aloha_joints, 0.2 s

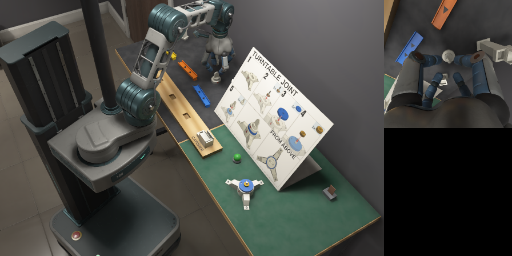R joints -71 -19 28 86 0 65 25, 116 588 902, 0 0 -100, 43 90 0, 44, tips 0 -32 157, 31 0 157, 0 31 157, -32 0 157. Torso joints 527. Base. Camera 853 -416 1959, -43 49 -76, 75 66 0
[-1.237, -0.332, 0.497, 1.508, 0.004, 1.139, 0.440, 0.28, 0.000, -0.032, 0.157, 0.031, 0.000, 0.157, 0.000, 0.031, 0.157, -0.032, 0.000, 0.157, 0.527, 0.000, 0.000, 0.000]

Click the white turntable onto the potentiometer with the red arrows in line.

[-1.238, -0.336, 0.517, 1.521, 0.003, 1.106, 0.446, 0.28, 0.000, -0.031, 0.157, 0.032, 0.000, 0.157, 0.000, 0.032, 0.157, -0.032, 0.000, 0.157, 0.527, 0.000, 0.000, 0.000]
